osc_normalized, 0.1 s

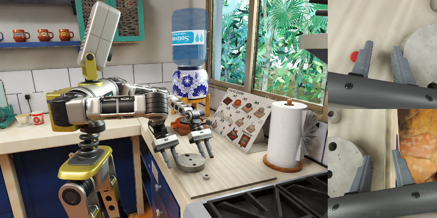R 388 -35 48, 40 -51 -76, -82 -58 -4, 31. L 540 73 40, 33 -55 -77, -84 -55 3, 30. Base. Camera 465 -879 531, -12 96 -27, 99 12 -4

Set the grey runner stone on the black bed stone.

[0.000, 0.000, 0.000, 0.000, 0.000, 0.000, 0.45, 0.000, 0.000, 0.000, 0.000, 0.000, 0.000, 0.46, 0.000, 0.000, 0.000]
